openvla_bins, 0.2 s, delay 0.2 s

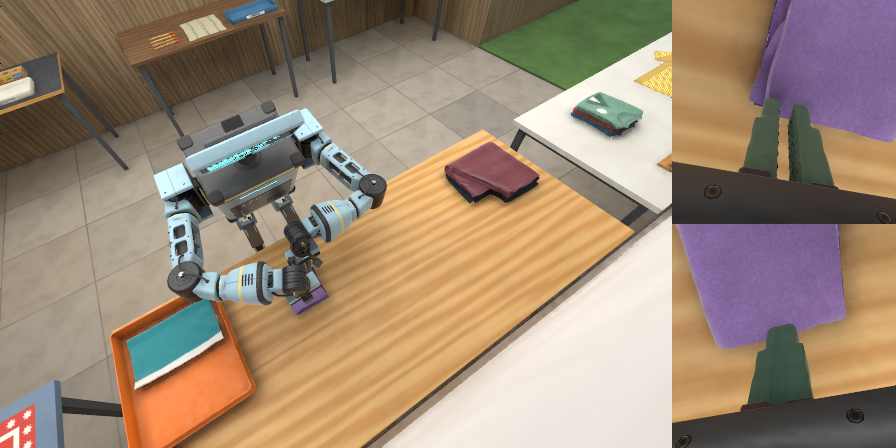R -98 241 1049, 9 41 91, 84 -52 16, 0. L -110 161 1141, 6 61 79, -85 45 -28, 9. Base. Camera 1874, -8 -56 -82

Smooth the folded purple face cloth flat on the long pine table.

128 128 128 128 128 128 0 130 131 135 128 128 128 28 128 128 128
